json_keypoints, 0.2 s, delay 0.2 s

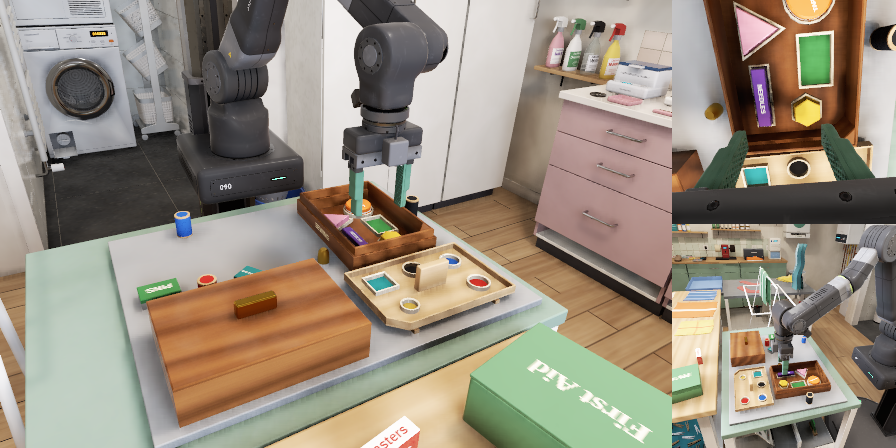R 616 71 102, 0 0 -100, -1 100 0, 68. Base. Camera 1202 -292 435, -79 39 -48, 43 90 2
{"arm": {"points": [615.8, 70.4, 222.0, 616.8, 26.5, 102.0, 615.6, 114.6, 102.1]}, "base": [0.0, 0.0, 0.000]}

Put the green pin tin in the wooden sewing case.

{"arm": {"points": [612.6, -24.0, 226.8, 613.7, -67.8, 106.8, 611.8, 20.2, 106.9]}, "base": [-0.1, 0.2, 0.000]}
